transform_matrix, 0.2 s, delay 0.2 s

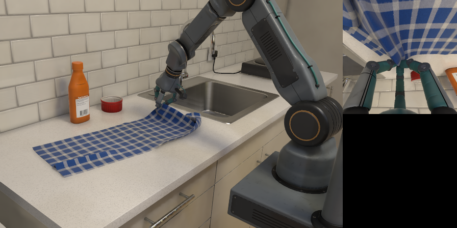R 652 -83 971, 40 -7 -91, 61 76 21, 1, tips 0 -11 145, 5 5 143, -6 4 143. Camera -139 882 1412, 56 -74 -36, -78 -62 5
matrix: -0.682 0.611 0.402 0.652 0.641 0.764 -0.073 -0.083 -0.352 0.208 -0.913 0.971; gripper: 0.001; thumb: 0.000 -0.011 0.145; index: 0.005 0.005 0.143; middle: -0.006 0.004 0.143

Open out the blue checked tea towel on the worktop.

matrix: -0.717 0.632 0.294 0.632 0.649 0.759 -0.048 -0.084 -0.253 0.156 -0.955 0.996; gripper: 0.000; thumb: 0.000 -0.002 0.140; index: -0.003 -0.002 0.137; middle: 0.003 -0.002 0.137
